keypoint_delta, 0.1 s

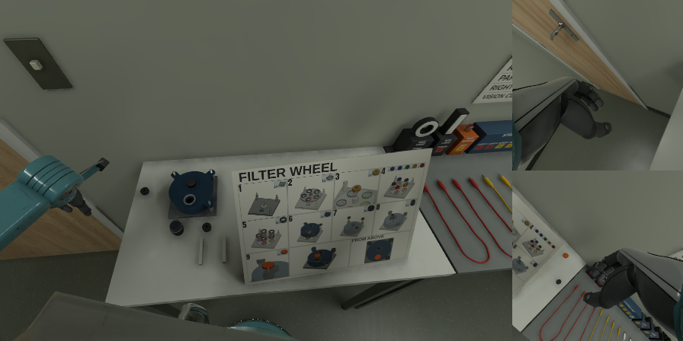R 507 276 259, 0 100 0, -21 0 98, 34, tips 15 22 125, 24 72 125, 6 71 125. L -454 529 287, -1 100 -1, 94 0 -34, 36, tips 15 -21 124, 24 -72 125, 6 -72 125. Base. Head 10 52. Camera 620, 0 79 61, 100 0 0

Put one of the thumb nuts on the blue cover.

R500500500500500500500500500t500500500i500500500m500500500 L541509540501500491501501512t500500500i500500500m500500500 B500500500
